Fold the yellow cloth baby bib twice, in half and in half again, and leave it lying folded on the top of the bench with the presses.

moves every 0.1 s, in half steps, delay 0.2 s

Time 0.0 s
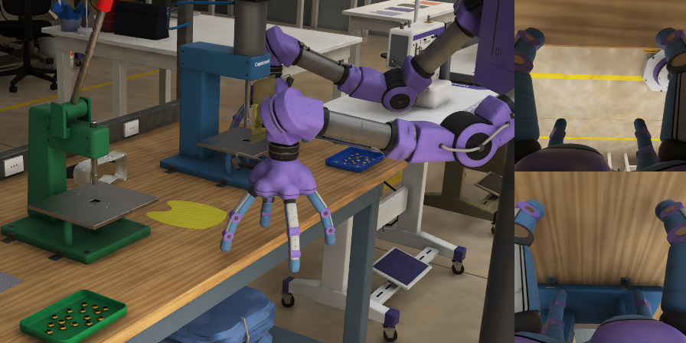C519 R515674834500600500525500403195t500390679i609500679m500609679r391500679 L519674652500600500475500597195t500610679i610500679m500390679r390500679

hold
Li503500499r497500499
Li513500495r487500495
Li523500489r477500489
Li529500483r471500483
Li522500484r478500484
Li511500491r489500491
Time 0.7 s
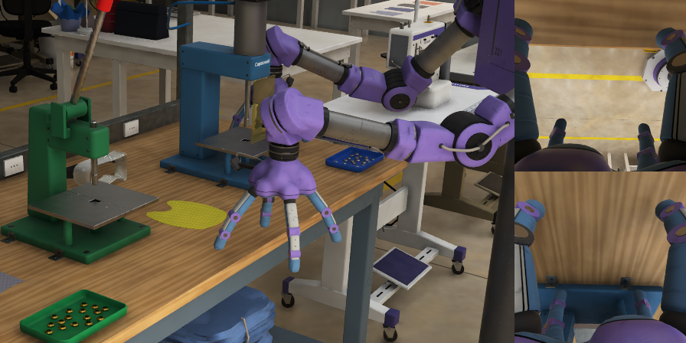C519 R515674834500600500525500403195t500390679i609500679m500609679r391500679 L519674652500600500475500597195t500610679i623500674m500390679r377500674

Li505500496r495500496
hold
Lt500499500i506500495m500501500r494500495
L488494504496502504500t500488500m500512500
L468486510488506510500t500488500m500512500
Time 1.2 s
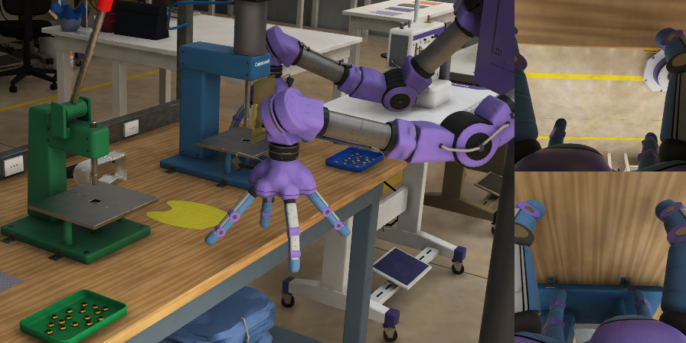C519 R515674834500600500525500403195t500390679i609500679m500609679r391500679 L519674652500600500475500597195t500610679i642500661m500390679r358500661

L456480514484510514500t500490500m500511500
L454480514482510516500t500494500m500511500
L454480514482510518500t500495500m500511500
L452480514482510518500t500495500m500511500
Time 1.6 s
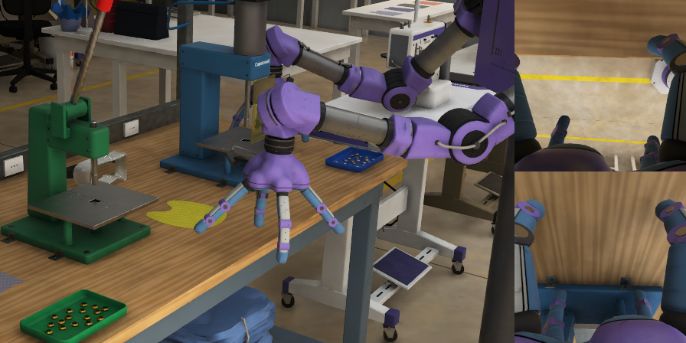C519 R515674834500600500525500403195t500390679i609500679m500609679r391500679 L513672653494600493479505598175t500597679i646500658m500403679r354500658

L454480514482510516500t500493500m500511500
L454480514482510516500t500492500m500511500
L454480516482510518500t500492500m500511500
L454480516482510518500t500492500m500511500
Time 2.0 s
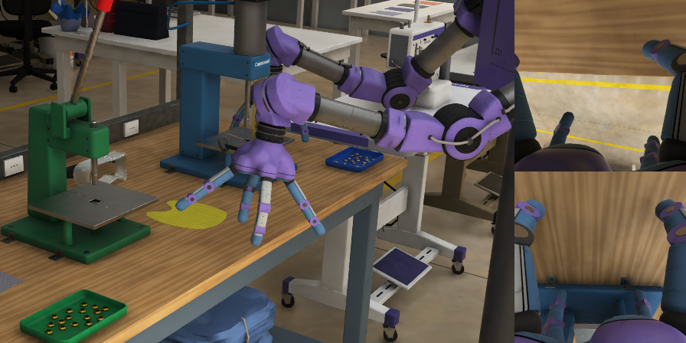C519 R515674834500600500525500403195t500390679i609500679m500609679r391500679 L504668655483597483484514598156t500591679i646500657m500415679r354500657

L456480516482510516500t500492500m500512500
L456482516482512516500t500492500m500512500
L456482516482512518500t500492500m500512500
L456482516484510518500t500492500m500512500
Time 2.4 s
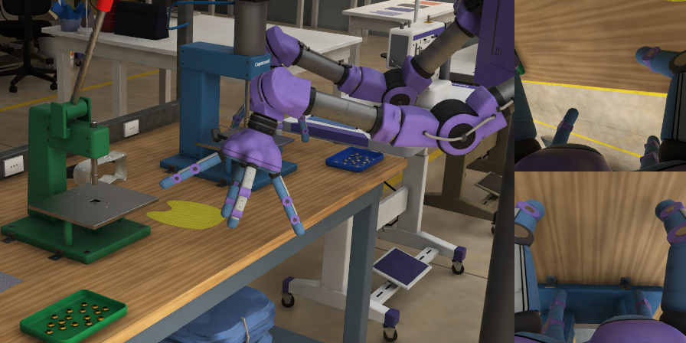C519 R515674834500600500525500403195t500390679i609500679m500609679r391500679 L492663658469590471489527596129t500579679i646500657m500431679r354500657

L458484518484510518500t500490500m500512500
L460484516482510518500t500488500m500513500
L462486518482512518500t500488500m500513500
L460486518482512518500t500487500m500513500
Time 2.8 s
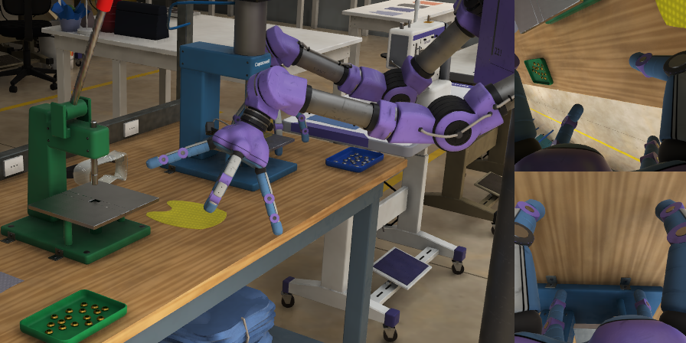C519 R515674834500600500525500403195t500390679i609500679m500609679r391500679 L482659661456582463493538592103t500568679i646500657m500445679r354500657

L462490518482510516500t500487500m500513500
L464490518484510516500t500487499m500513499
L466490518484512518500t500487499m500508499
L466490518484512518500t500487500m500506500
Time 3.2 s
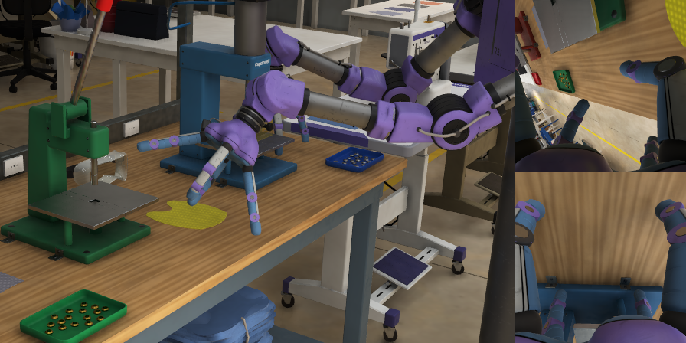C519 R515674834500600500525500403195t500390679i609500679m500609679r391500679 L473655665443570457495549587071t500551679i646500657m500461679r354500657

L468492520484512518500t500488500m500504500
L470492520482512518500t500492500m500501500
L472496518484512516500t500493497i498500502m500514495r502500502
L472496520484514516500t500496500i499500500m500502500r501500500
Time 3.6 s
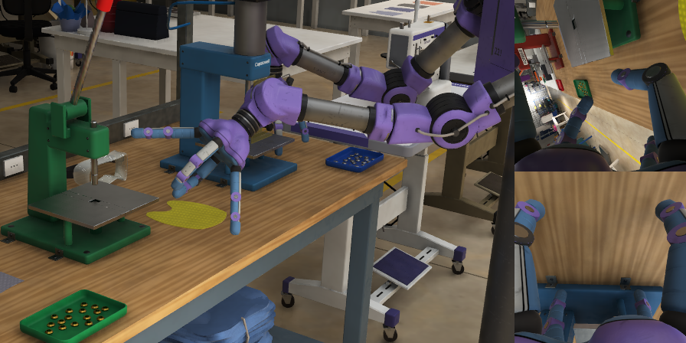C519 R515674834500600500525500403195t500390679i609500679m500609679r391500679 L465653669432557455495558581045t500534679i646500657m500470679r354500657

L474498520484514516500t500492497i498500502m500512495r502500502
L478500522484514518500t500499501i501500499m500495502r499500499
L484500516488512514500i504500496r496500496
L492502508t500503502i503500497r497500497
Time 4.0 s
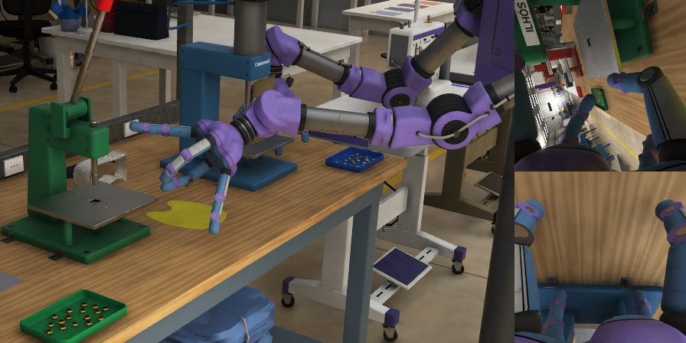C519 R515674834500600500525500403195t500390679i609500679m500609679r391500679 L459651673422544455495567574029t500526677i643500661m500478677r357500661

Li503500497r497500497
Li504500496r496500496
hold
hold
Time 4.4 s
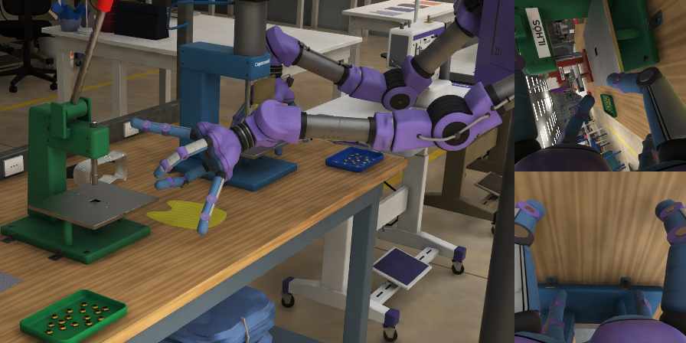C519 R515674834500600500525500403195t500390679i609500679m500609679r391500679 L457651675417536458495571571035t500528679i643500660m500473679r357500660

L492484492490506510500r497500497
L482468486482510520500
L480460484480514524500
L480458490480516524500r497500497
L482456504480520522500
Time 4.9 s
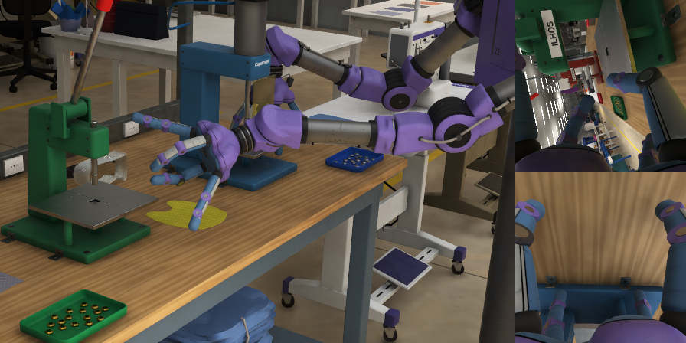C519 R515674834500600500525500403195t500390679i609500679m500609679r391500679 L454646673412525459491576565035t500528679i643500660m500473679r358500661

L482454520482522520500
L486464532484524516500r497500497
L490478536484528512500
L496496528482530506500r497500497
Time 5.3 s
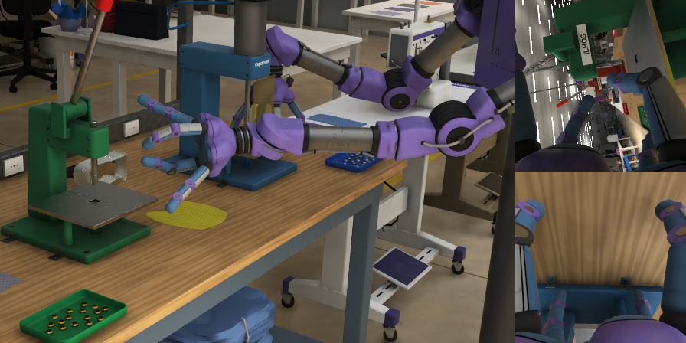C519 R515674834500600500525500403195t500390679i609500679m500609679r391500679 L450636676405506470488582555035t500528679i643500660m500473679r359500662

L500510516482528502500r497500497
L504514506484524498500r497500497
L506514502486520494500r497500497
L506514502488518490500
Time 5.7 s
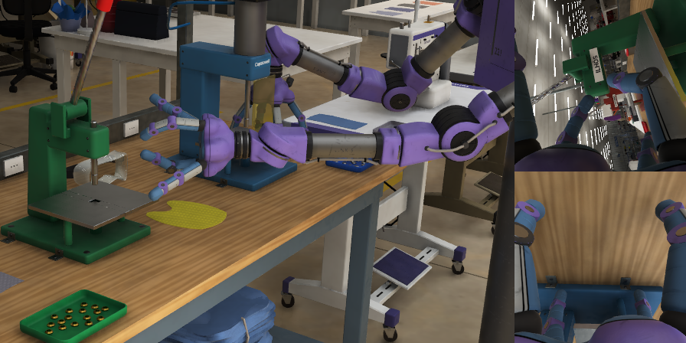C519 R515674834500600500525500403195t500390679i609500679m500609679r391500679 L449635682401501488495588548035t500528679i643500660m500473679r361500663

L508516504486518486500
L510522508484522480500
L514530510484522474500r494500495
L516534512484518472500
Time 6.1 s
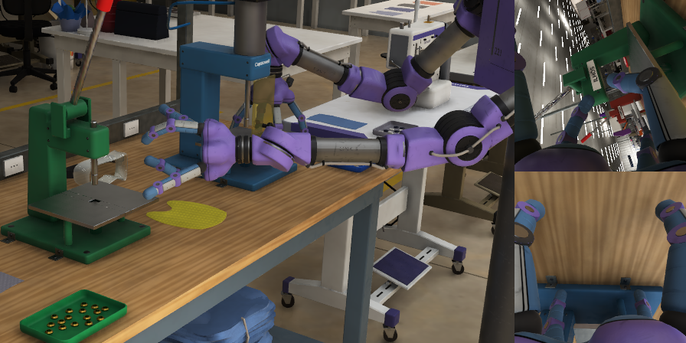C519 R515674834500600500525500403195t500390679i609500679m500609679r391500679 L450639683400508503508593536035t500528679i643500660m500473679r363500665

L518536516484514470500
L518536520486514468500r495500496
L518534524486512468500r495500496
L520532526486510468500r495500496
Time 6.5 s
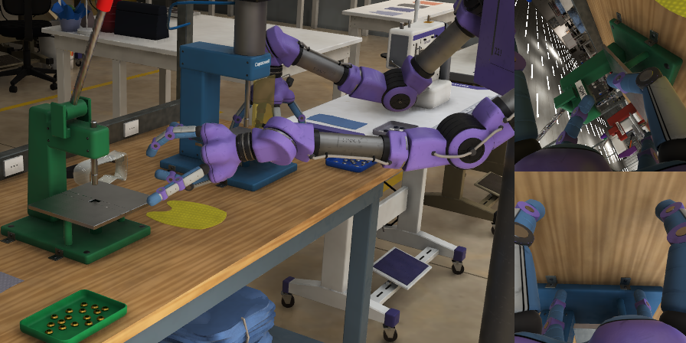C519 R515674834500600500525500403195t500390679i609500679m500609679r391500679 L454648687405529513531592523035t500528679i643500660m500473679r360500663

L522532528486508468500r496500496
L522532530484508466500
L524528532484508466500r497500497
L526524534486508466500
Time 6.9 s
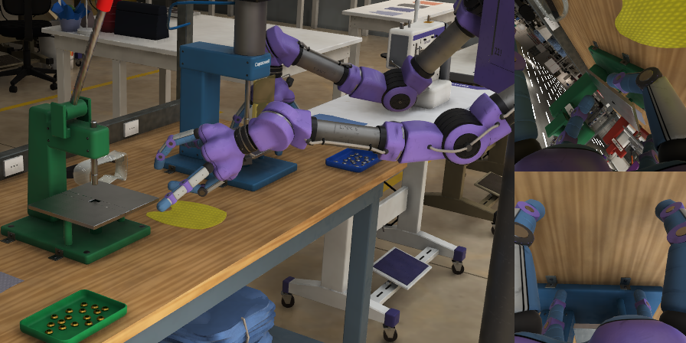C519 R515674834500600500525500403195t500390679i609500679m500609679r391500679 L458655691414549515551585513035t500528679i643500660m500473679r356500660

L528520534484506466500r495500496
L528516538484506466500
L532514538484506466500r498500498
L534512536484506468500
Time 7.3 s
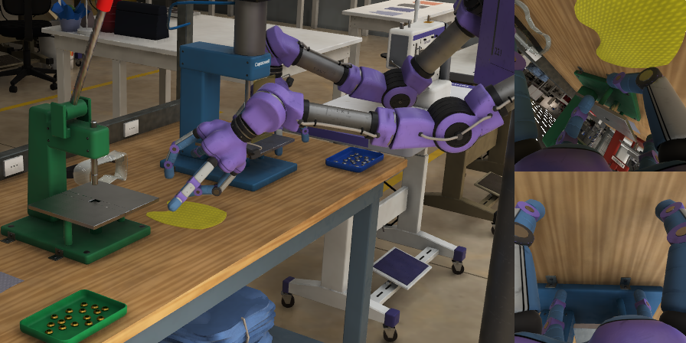C519 R515674834500600500525500403195t500390679i609500679m500609679r391500679 L465661699432572512572569499035t500528679i643500660m500473679r355500658

L524508524488504476500
L510502512
hold
hold
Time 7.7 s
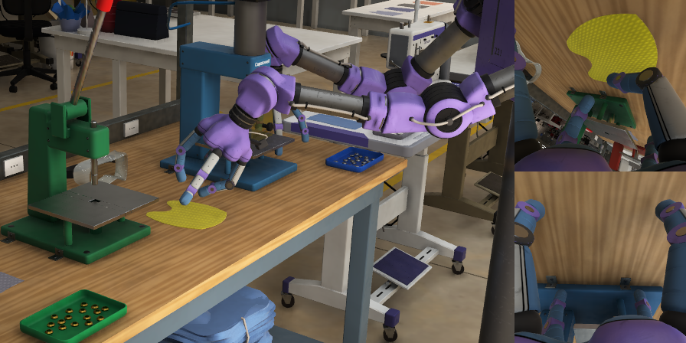C519 R515674834500600500525500403195t500390679i609500679m500609679r391500679 L471664705447584506584554490035t500528679i643500660m500473679r354500657

L494518504
L492538506
L492548508
L492544508
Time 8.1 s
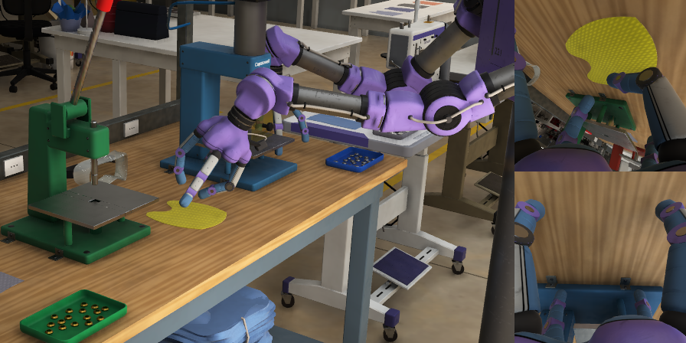C519 R515674834500600500525500403195t500390679i609500679m500609679r391500679 L471667706447585507584553490035t500528679i643500660m500473679r354500657

L494534504
L498522502
L500516500
L500514500
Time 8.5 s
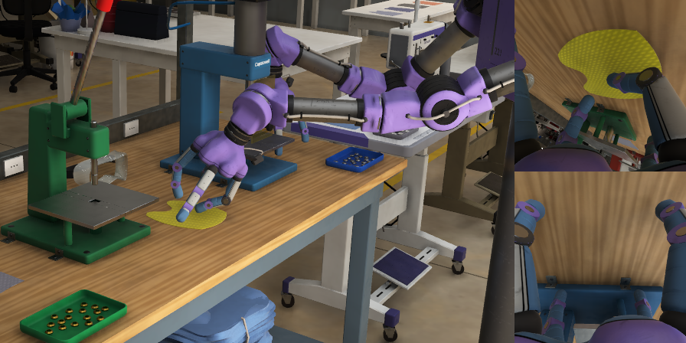C519 R515674834500600500525500403195t500390679i609500679m500609679r391500679 L469675707447585507584553490035t500528679i643500660m500473679r354500657

hold
L500504500
hold
L500502500
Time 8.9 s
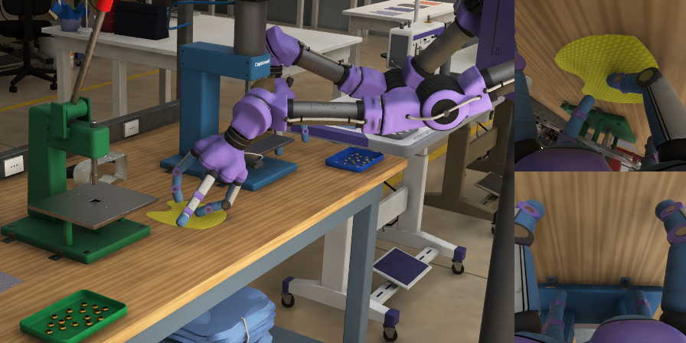C519 R515674834500600500525500403195t500390679i609500679m500609679r391500679 L470677707447585507584553490035t500527679i643500660m500473679r354500657

hold
Lt500502501
hold
L500504500
hold
L500504500t500503501
hold
Lt500504502
hold
L502504500500500498500
L518508496498500490500t500504502
L534510492496500480500t500505502
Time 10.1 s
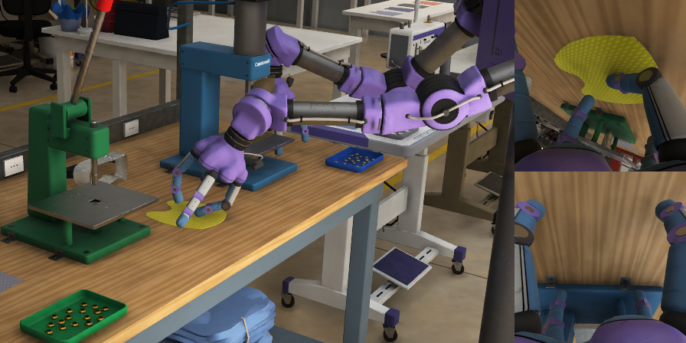C519 R515674834500600500525500403195t500390679i609500679m500609679r391500679 L470677707447585507584553490034t500526678i643500660m500473679r354500657

L542510492496500476500t500506503
L544508492496500474500t500507503
L546510492496500474500t500508503
L548510490496500472500t500509504
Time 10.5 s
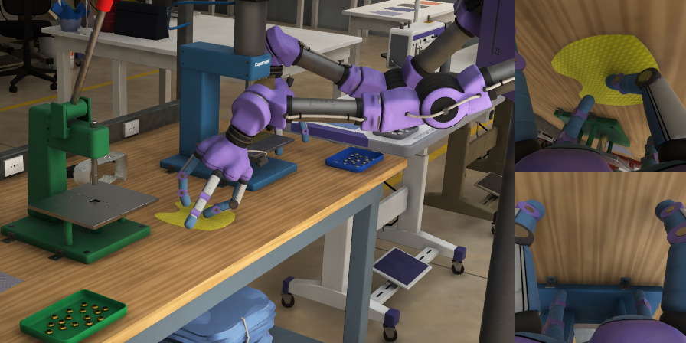C519 R515674834500600500525500403195t500390679i609500679m500609679r391500679 L475678706457590505589543489032t500525678i643500660m500473679r354500657

L548512490498500472500t500509504
L548512490498500472500t500510504
L550512490496500472500t500510504
L550512490496500472500t500511504
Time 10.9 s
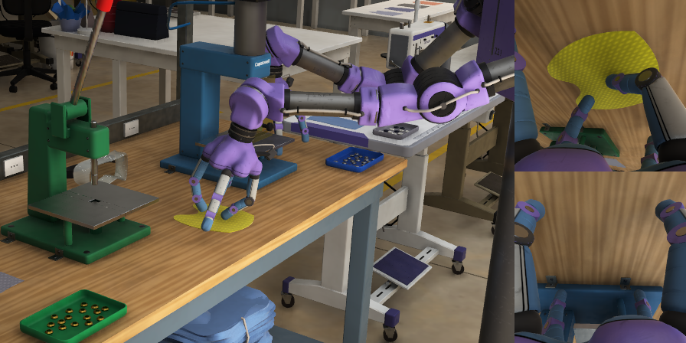C519 R515674834500600500525500403195t500390679i609500679m500609679r391500679 L485679704474597502596526489033t500525678i643500660m500473679r354500657

L550514490498500472500
L548514492498502474500
L534512496498510484500t500510504
L518510500498516492500
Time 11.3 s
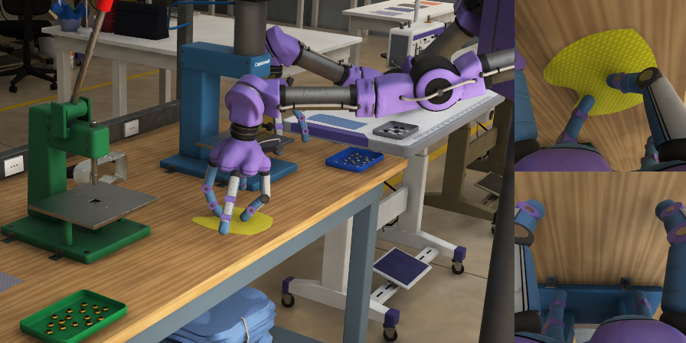C519 R515674834500600500525500403195t500390679i609500679m500609679r391500679 L495680702493600500599507489034t500527678i643500660m500473679r354500657

L508510502500520498500t500509504
L504510502500522498500
L504510502500524500500
L504510500500526500500
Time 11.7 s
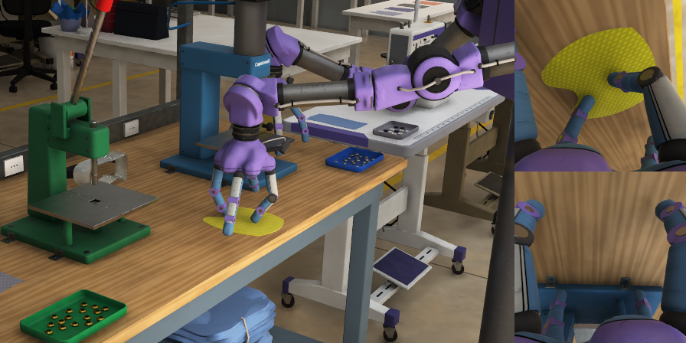C519 R515674834500600500525500403195t500390679i609500679m500609679r391500679 L499680702500600500598500479037t500529679i643500660m500473679r354500657

L506512500500528500500t500506502
L504512500500530500500t500505502
L502512500500532500500
L502512500500534500500
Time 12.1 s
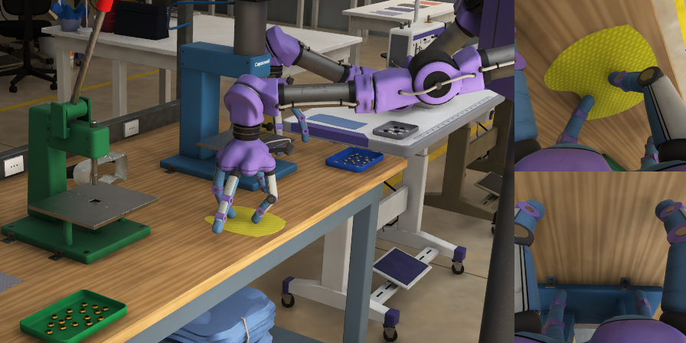C519 R515674834500600500525500403195t500390679i609500679m500609679r391500679 L500680702500600500593500464038t500530680i643500660m500473679r354500657

L500510500500534502500t500504502
L502510500502536502500
L502512500502536502500t500503502
L500512500500538502500t500503502
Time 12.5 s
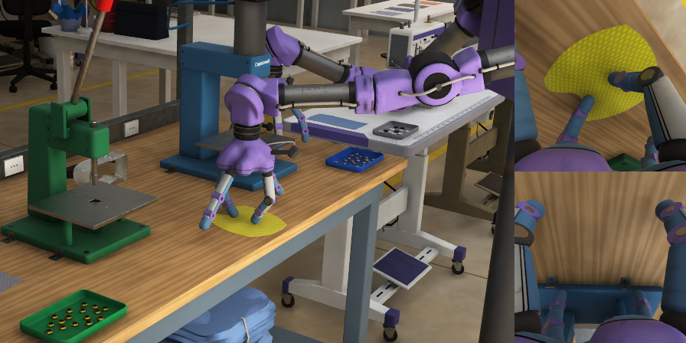C519 R515674834500600500525500403195t500390679i609500679m500609679r391500679 L500680703501600499582499443038t500530679i643500660m500473679r354500657

L500512502500538500500t500502502
L502512502502538500500
L502512502502538502500
L502512502502538502500
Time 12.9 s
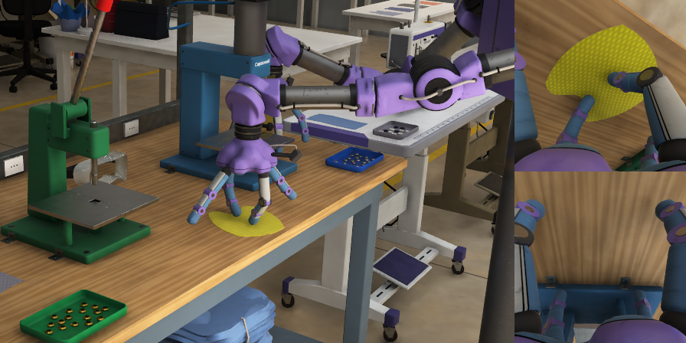C519 R515674834500600500525500403195t500390679i609500679m500609679r391500679 L501680703500600499562499422037t500529680i643500660m500473679r354500657

L500512502502538502500t500503501
L500512502502538502500
L500510502502538500500t500503501
L502510504502536500500
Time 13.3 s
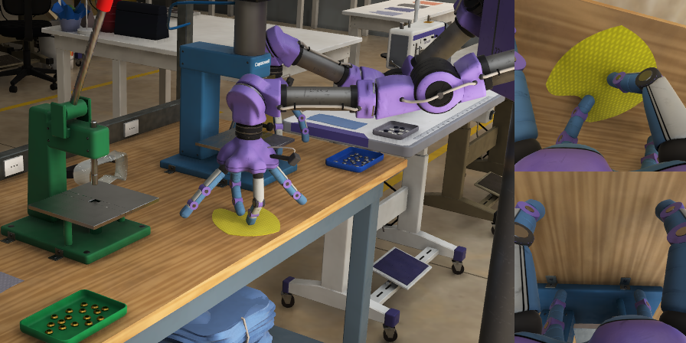C519 R515674834500600500525500403195t500390679i609500679m500609679r391500679 L501680704500600499539499408036t500528679i643500660m500473679r354500657

L502510504502534500500
L502510504502534502500
L502510504502534500500
L502510504502532500500m501499501
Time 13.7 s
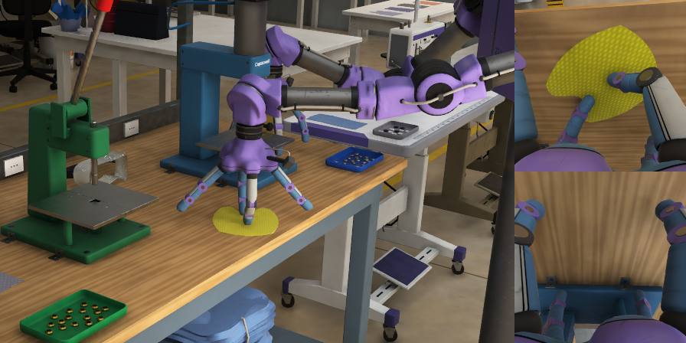C519 R515674834500600500525500403195t500390679i609500679m500609679r391500679 L501680704500600499514499401036t500528679i643500660m500473678r354500657

L502510504502530500500t500502501
L502510504502528500500m501498501
L504510504502526500500
L502510504502524500500
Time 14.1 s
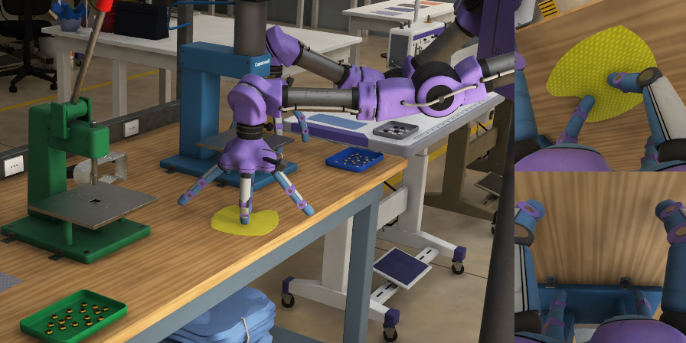C519 R515674834500600500525500403195t500390679i609500679m500609679r391500679 L501680705500600499491499400035t500528679i643500660m500473679r354500657

L502510506502522500500
L502508506502520500500m501497501
L504498504
L502486502502502498500m501497501
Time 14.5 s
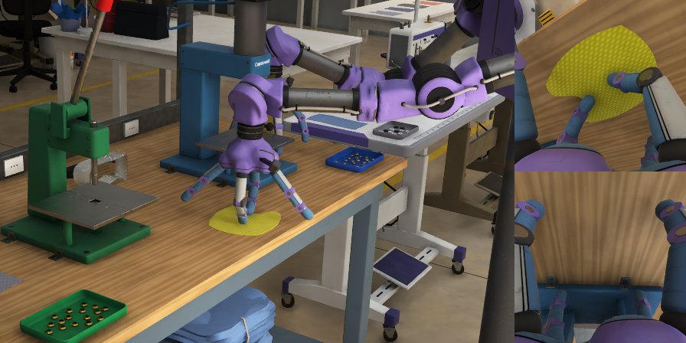C519 R515674834500600500525500403195t500390679i609500679m500609679r391500679 L502680705499600499474499404035t500528679i643500660m500473678r354500657

L500474500502486500500t500500501m500499500
L498466498500470500500t500498499m500501500
L500478498500464500500
L496486498500466500500
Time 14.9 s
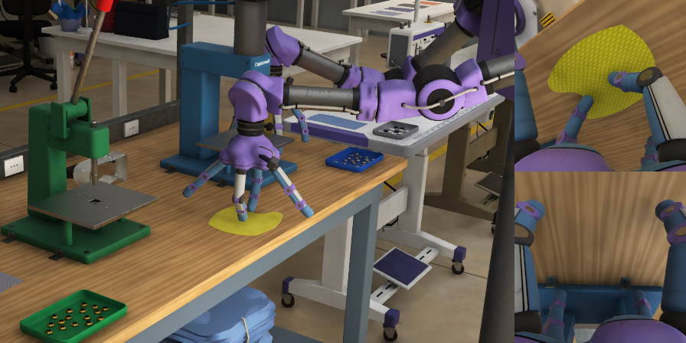C519 R515674834500600500525500403195t500390679i609500679m500609679r391500679 L502677705499600500473500404040t500530680i643500660m500471679r354500657

L498496498500468500500
L498494496500468500500
L500496496500468498500
L500494496500468500500
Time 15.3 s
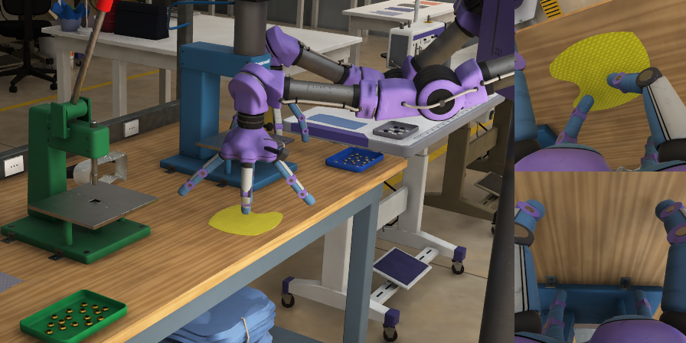C519 R515674834500600500525500403195t500390679i609500679m500609679r391500679 L501674705499600500499500400037t500528679i643500660m500472679r354500657

L498496498500466500500
L498498498500464500500
L498496496500464500500
L500498496500466500500
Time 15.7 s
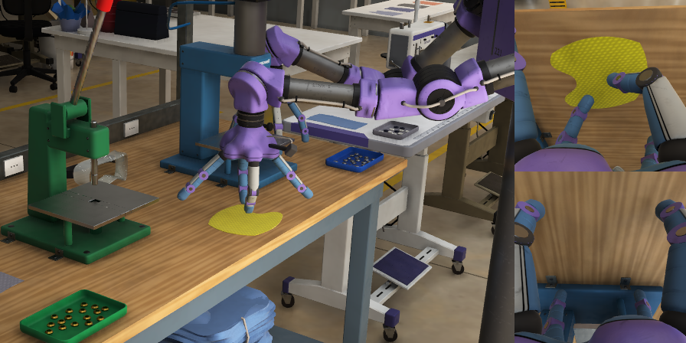C519 R515674834500600500525500403195t500390679i609500679m500609679r391500679 L501673704499600500523500403036t500528679i643500660m500472679r354500657

L498498496500466500500
L498498496500464500500
L498498498500468500500
L500500498502472500500
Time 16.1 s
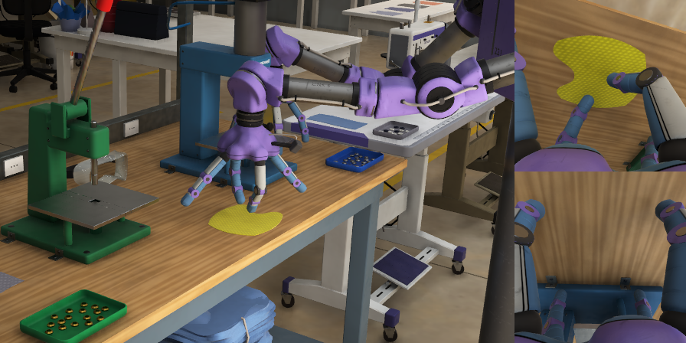C519 R515674834500600500525500403195t500390679i609500679m500609679r391500679 L501673703500600499548500412036t500528679i643500660m500472679r354500657

L498500498500474500500
L500500496500474500500
L498498498500472500500
L500502498500474500500
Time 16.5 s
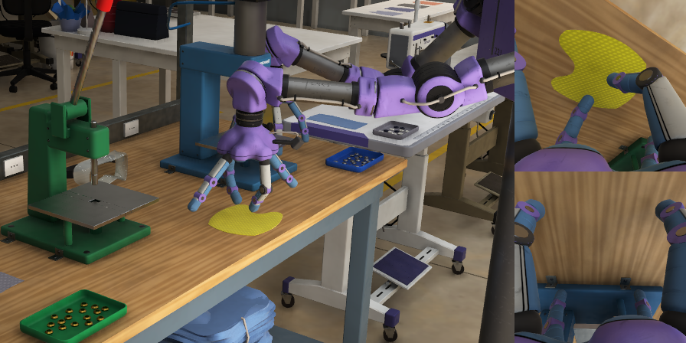C519 R515674834500600500525500403195t500390679i609500679m500609679r391500679 L501672703500600500567500425036t500528679i643500660m500472679r354500657

L498500498500484500500
hold
hold
hold
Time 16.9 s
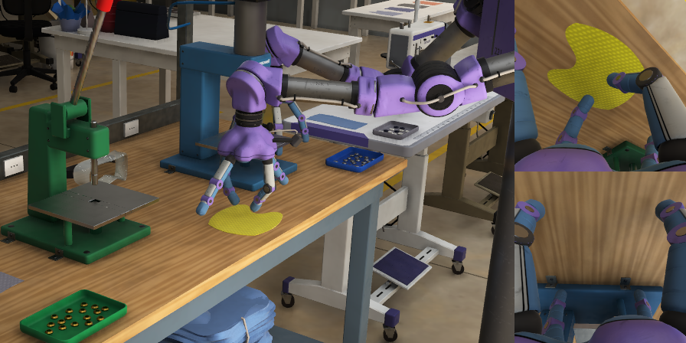C519 R515674834500600500525500403195t500390679i609500679m500609679r391500679 L500672702500600500578500438036t500528679i643500660m500472679r354500657

L498510498500488500500
L496522496500476500500
L496526494500472500500
L496524494500474500500
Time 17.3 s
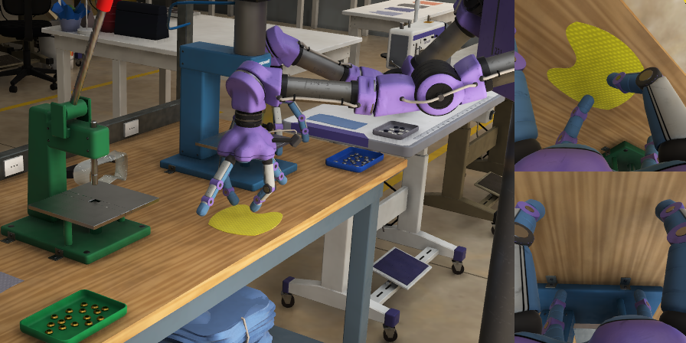C519 R515674834500600500525500403195t500390679i609500679m500609679r391500679 L500673702500600500581500441036t500528679i643500660m500472679r354500657

L498522496500484500500
L498520498
L498516500
L498512502
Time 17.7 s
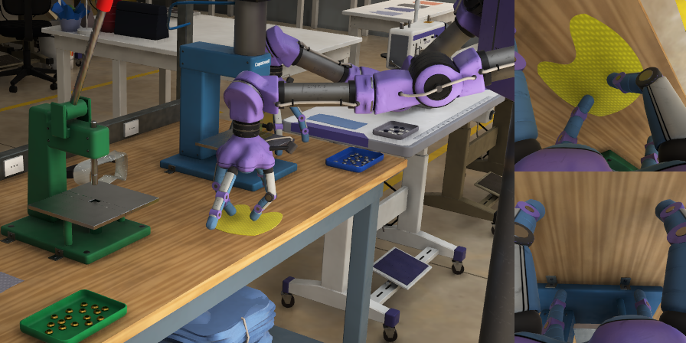C519 R515674834500600500525500403195t500390679i609500679m500609679r391500679 L500678701500600500590500456036t500528679i643500660m500472679r354500657

L500510502m499500500
L502512502
L502512502500512500500
L506512504500524500500m499498501
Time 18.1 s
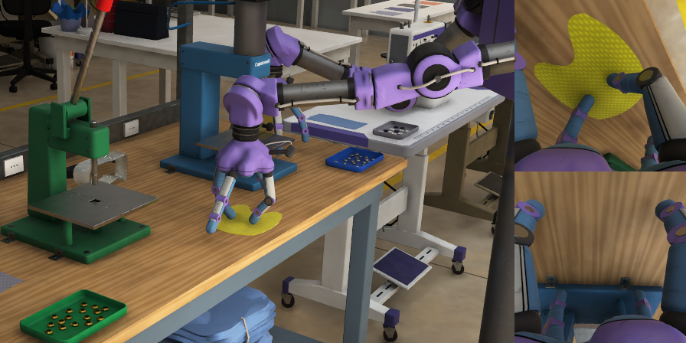C519 R515674834500600500525500403195t500390679i609500679m500609679r391500679 L499680701500600499590500456035t500527679i643500660m501473679r354500657

L508512506500528500500
L508512508500528500500
L506512506502518500500t500502501
Lm502497501
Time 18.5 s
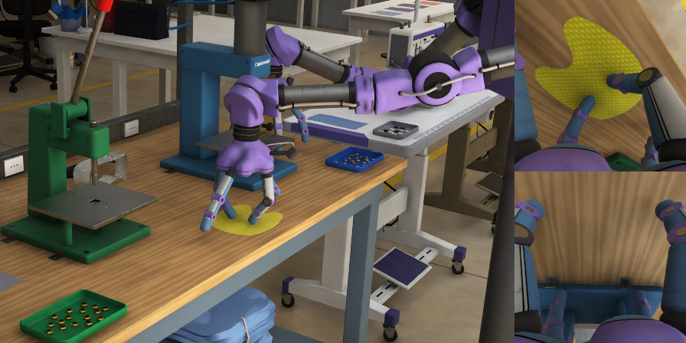C519 R515674834500600500525500403195t500390679i609500679m500609679r391500679 L500680701500600499585500447033t500527678i643500660m498474678r354500657

Lt500503502
Lm503497502
Lt500498501i503500497m502502501
L504510502t500497501m501504501
Lt500496500m500504500
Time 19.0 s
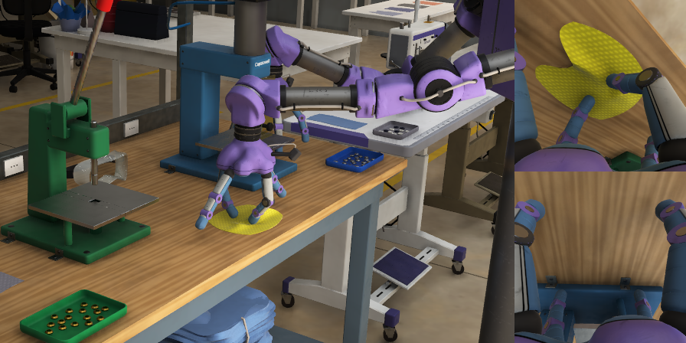C519 R515674834500600500525500403195t500390679i609500679m500609679r391500679 L500680702499600500579500438034t500526678i643500660m499473678r354500657

Lt500496500m500505500
Lt500496500m500505500
Lt500497501
Lt500497501m500504501
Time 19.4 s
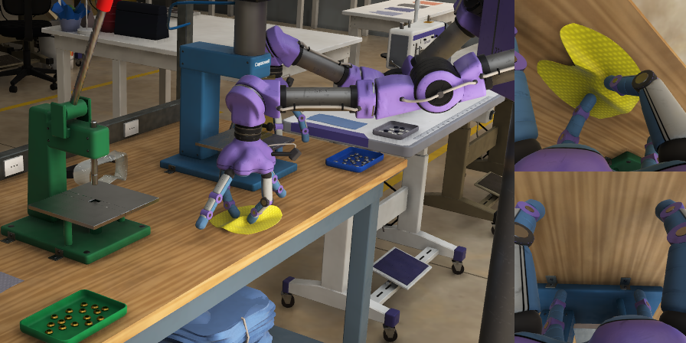C519 R515674834500600500525500403195t500390679i609500679m500609679r391500679 L500680702499600500579501438025t500522678i642500661m500477678r354500657

Lt500497501m500504501
Lt500496501m500504501
Lt500496500m500505500
Lt500496500m500505500
